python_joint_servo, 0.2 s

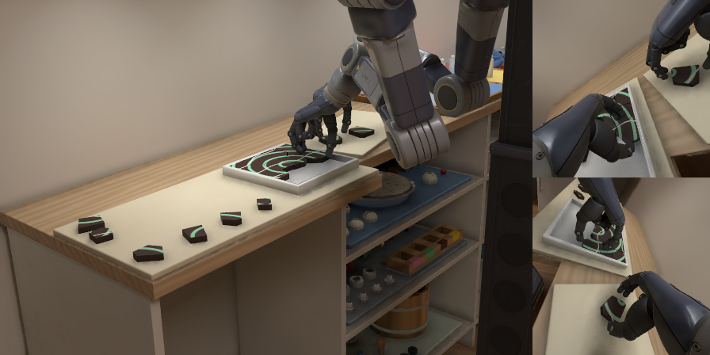R joints 29 23 -15 80 43 -92 -74, 483 -217 45, 1 2 -100, 42 91 2, 55, tips 15 12 124, 24 82 126, 7 82 126, -10 40 66, -21 39 60. L joints -92 24 54 87 -48 -76 50, 414 -64 47, 2 0 -100, -98 -20 -2, 51, tips 15 -14 124, 24 -80 125, 7 -80 126, -10 -40 62, -21 -38 57. Torso joints 695. Base. Camera -543 1140 532, 64 -69 -34, -74 -67 -4
right.servo_j([0.505, 0.395, -0.265, 1.391, 0.754, -1.608, -1.297])
right.gripper.move(0.055)
right.move_thumb(0.015, 0.012, 0.124)
right.move_index(0.024, 0.082, 0.126)
right.move_middle(0.007, 0.082, 0.126)
right.move_ring(-0.010, 0.040, 0.066)
right.move_little(-0.021, 0.039, 0.060)
left.servo_j([-1.612, 0.419, 0.935, 1.517, -0.841, -1.323, 0.873])
left.gripper.move(0.051)
left.move_thumb(0.015, -0.014, 0.124)
left.move_index(0.024, -0.080, 0.125)
left.move_middle(0.007, -0.080, 0.126)
left.move_ring(-0.010, -0.040, 0.062)
left.move_little(-0.021, -0.038, 0.057)
torso.move(0.695)
base.move(0.000, 0.000, 0.000)

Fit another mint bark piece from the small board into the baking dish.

right.move_thumb(0.015, 0.011, 0.124)
left.move_middle(0.007, -0.080, 0.125)
left.move_ring(-0.010, -0.040, 0.066)
left.move_little(-0.021, -0.039, 0.059)
